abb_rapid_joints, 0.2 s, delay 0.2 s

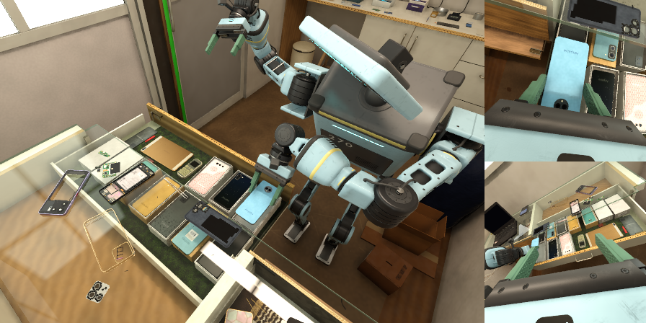R joints 143 127 -44 121 -57 87 14, 235 -518 398, 86 13 -50, 1 -97 -24, 110. L joints 123 -12 -87 92 -124 100 100, 473 -152 122, 56 -1 -83, 0 -100 1, 71. Torso joints 304. Camera 903 74 793, -55 -40 -73, -61 79 3
T_ROB_R: MoveAbsJ [143.0,126.9,-44.4,120.5,-57.3,87.1,14.0], vmax, fine, tool0;
T_ROB_R: g_MoveTo 110.0;
T_ROB_L: MoveAbsJ [123.3,-12.0,-86.6,91.8,-123.9,100.3,99.7], vmax, fine, tool0;
T_ROB_L: g_MoveTo 71.2;
Set_torso [304.1];

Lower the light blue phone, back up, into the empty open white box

T_ROB_L: MoveAbsJ [120.0,-13.2,-89.5,91.7,-125.9,98.8,101.9], vmax, fine, tool0;
T_ROB_L: g_MoveTo 61.0;
